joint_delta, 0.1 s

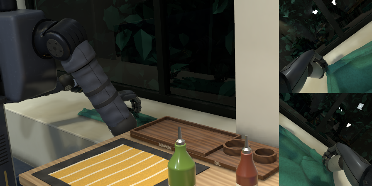R joints 19 20 -54 105 -34 -77 73, 542 -103 54, 45 -11 -89, 86 -22 46, 0, tips 17 47 120, 21 60 125, 4 54 124, -12 52 122, -28 53 109. L joints 24 25 -37 87 2 -32 35, 653 141 45, 46 -12 -88, -85 21 -48, 0, tips 12 -47 121, 17 -59 126, 3 -55 126, -12 -49 121, -28 -51 109. Torso joints 577. Base. Camera -938 -1202 652, 78 56 -27, 56 -82 -7

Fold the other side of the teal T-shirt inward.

R509500507499511501491500t503522488i499480492m500494496r500500500l500500500 L511495498487500507496500t508477486i502521491m501510495r500500500l500500500 B500500500
